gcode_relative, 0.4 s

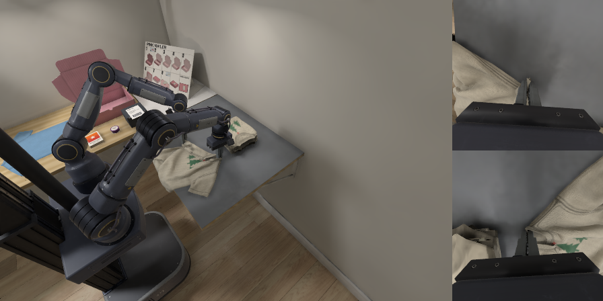R 579 -132 822, -14 0 -99, -99 0 14, 2. L 501 73 821, -15 0 -99, 97 18 -14, 4. Base. Camera 225 -729 1582, 38 57 -73, 79 -61 -7

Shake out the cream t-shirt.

T1 G91 G1 X-0.8 Y0.4 Z7.5 A0.1 B0.1 C0.0 S32.8
T2 G91 G1 X0.3 Y0.2 Z8.3 A0.0 B-0.2 C0.0 S32.6
